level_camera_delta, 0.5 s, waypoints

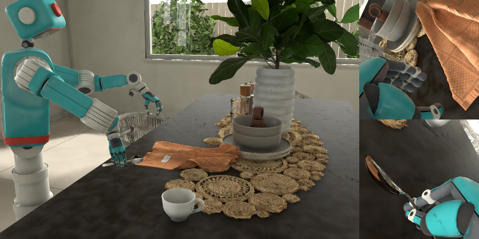R -190 442 1066, 14 99 5, 32 0 -95, 0, tips 10 30 81, 15 32 83, 3 32 81, -8 28 80, -17 30 72. L -113 341 1379, 2 100 -1, -97 2 24, 30, tips 10 -11 82, 14 -51 83, 3 -51 83, -8 -52 80, -18 -53 72. Camera 480, 0 26 97, 100 0 0

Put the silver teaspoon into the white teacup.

R510461494504486490500t502513494i498490495m500497499r500500500l500500501 L500500500500499500500t500500500m500500500r500501500l500500500
